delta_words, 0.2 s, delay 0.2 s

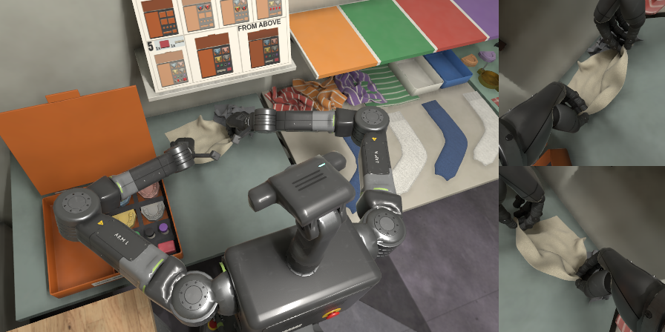R 19 1035 736, -2 100 3, -68 -4 73, 0, tips 15 42 123, 21 55 125, 4 55 124, -13 50 121, -28 53 109. L -133 1049 642, 0 100 3, 9 3 -100, 1, tips 16 -41 123, 21 -57 124, 4 -58 124, -12 -54 122, -28 -56 109. Base. Camera 1901, 6 86 51, 100 -7 0

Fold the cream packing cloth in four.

R right 26 up 14 near 24 cw 2t501507497i500495498m500499500r500500500l500501500 L right 14 up 27 near 15 tipaway 0 close 1t500497499i500502499m500501499r500500500l500500500 B500500500
